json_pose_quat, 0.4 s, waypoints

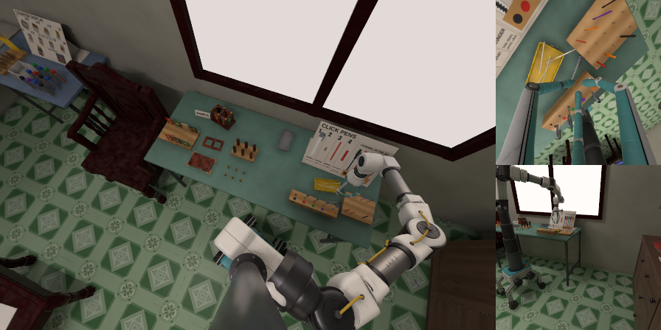R 554 -192 903, -21 -12 -97, -85 -47 24, 20, tips 0 -17 200, 14 8 199, -14 8 199. Base. Head 39 69. Camera 20 27 2040, 28 23 -93, 63 -78 -1
{"arm": {"position": [0.554, -0.192, 0.903], "rotation": [0.103, 0.855, -0.505, -0.060], "gripper": 0.020, "thumb": [0.000, -0.017, 0.200], "index": [0.014, 0.008, 0.199], "middle": [-0.014, 0.008, 0.199]}, "base": [0.000, 0.000, 0.000], "head": [0.683, 1.200]}

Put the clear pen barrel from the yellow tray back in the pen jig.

{"arm": {"position": [0.533, -0.202, 0.775], "rotation": [0.095, 0.859, -0.500, -0.055], "middle": [-0.015, 0.008, 0.200]}}
